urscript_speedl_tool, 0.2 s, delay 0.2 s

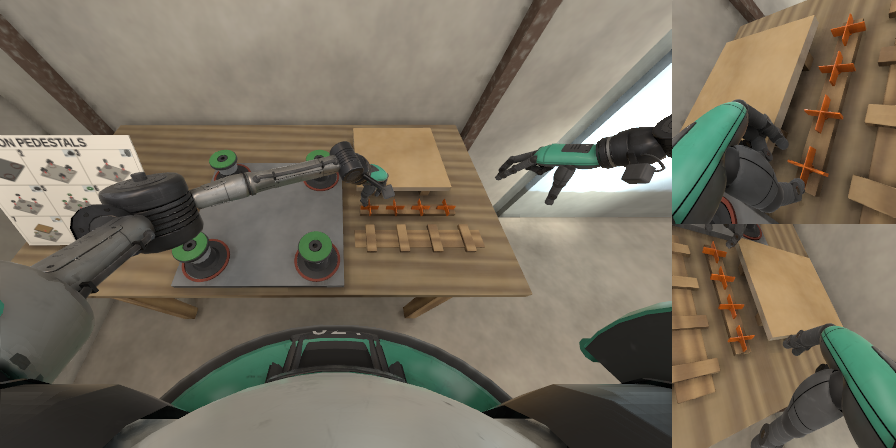R 465 422 367, 0 100 0, -71 0 71, 96, tips 15 -12 123, 24 106 124, 6 106 126, -10 40 66, -21 39 59. L 105 521 413, 0 100 -1, -71 -1 -70, 23, tips 15 -19 124, 15 -72 126, 6 -43 74, -10 -40 66, -21 -39 60. Base. Head 0 55. Camera 577, 0 85 52, 100 0 0

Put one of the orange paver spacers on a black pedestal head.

speedl(in_tool([0.000, 0.000, 0.000, 0.00, 0.00, 0.00]), a=5) # right
rq_move(0) # right
set_thumb([0.000, 0.000, 0.000]) # right
set_index([0.000, 0.000, 0.000]) # right
set_middle([0.000, 0.000, 0.000]) # right
set_ring([0.000, 0.000, 0.000]) # right
set_little([0.000, 0.000, 0.000]) # right
speedl(in_tool([-0.001, 0.000, 0.023, 0.01, -0.01, -0.02]), a=5) # left
rq_move(205) # left
set_thumb([-0.003, -0.011, 0.001]) # left
set_index([0.000, 0.000, 0.000]) # left
set_middle([0.000, 0.000, 0.000]) # left
set_ring([-0.001, 0.000, 0.005]) # left
set_little([-0.001, 0.001, 0.005]) # left
set_base([0.000, 0.000, 0.00])
set_head([0.00, 0.00])
